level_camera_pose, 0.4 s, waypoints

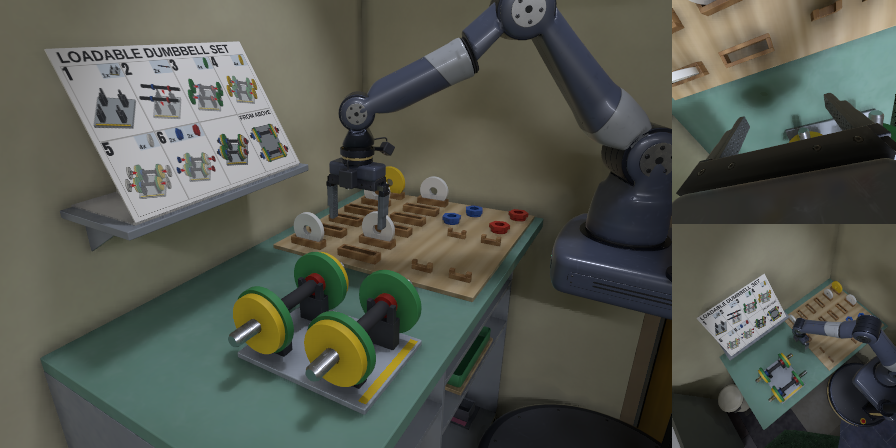R 32 359 938, -2 100 0, 82 2 -57, 110. Base. Camera 517, -1 37 93, 100 3 0
R508590485498600500582502443110 B500500500

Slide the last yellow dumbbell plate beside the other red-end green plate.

R521587523488599508582514444110
